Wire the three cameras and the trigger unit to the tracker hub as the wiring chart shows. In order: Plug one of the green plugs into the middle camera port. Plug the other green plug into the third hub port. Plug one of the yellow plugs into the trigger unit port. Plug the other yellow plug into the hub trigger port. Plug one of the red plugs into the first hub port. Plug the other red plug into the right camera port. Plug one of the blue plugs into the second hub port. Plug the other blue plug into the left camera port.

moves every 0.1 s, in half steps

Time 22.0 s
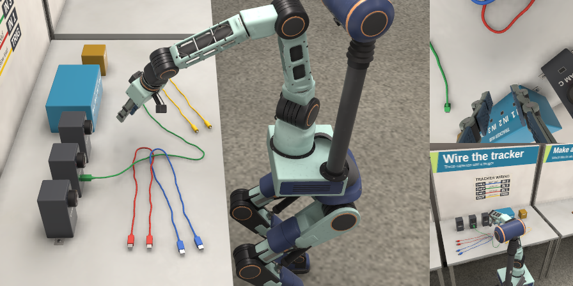C541 R441759588456583532441500420036e554670577

R511510608500534498500
R511510608500534500500e481508491
R510512605500534500500
R510512603500534500500
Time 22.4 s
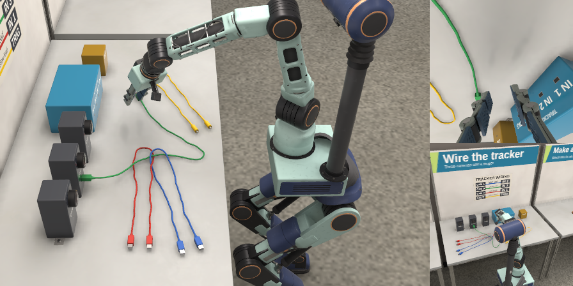C541 R443761608464584541424500435036e550672576

R509516597500532498500
R506516582502526500500
R503514562502520500500
R501512539500512500500
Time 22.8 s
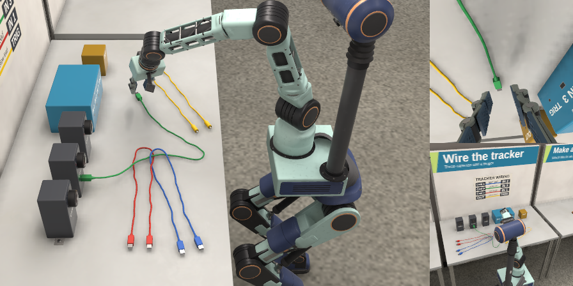C541 R445764629476584548411500455036e542674575

R500512522500506500500
R500510514
R501506508
R499504504
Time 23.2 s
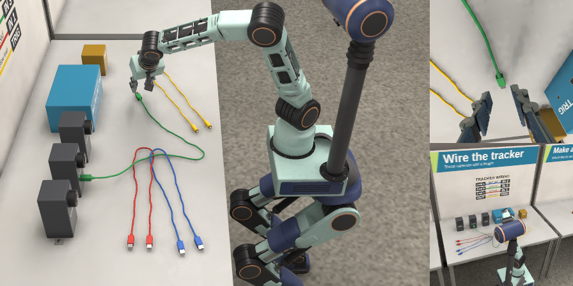C541 R445766633477584549410500457036e540675575

hold
hold
hold
R495516507
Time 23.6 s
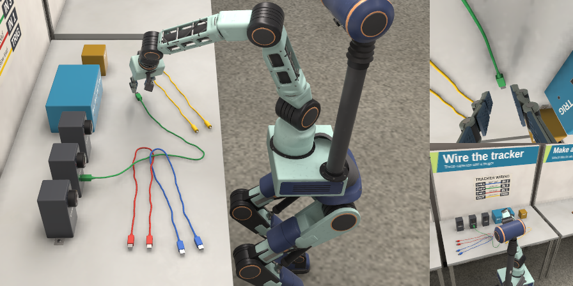C541 R445767633477584549410500457036e539675575

R490532512
R490542512
R494540509502498500500
R497530504
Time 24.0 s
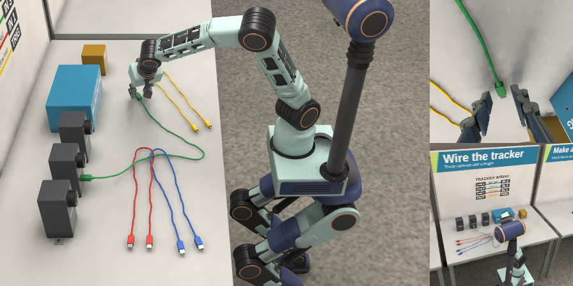C541 R443775635477584549410500457036e534678573

R500520502500500500500
R500512500
R500508500
hold
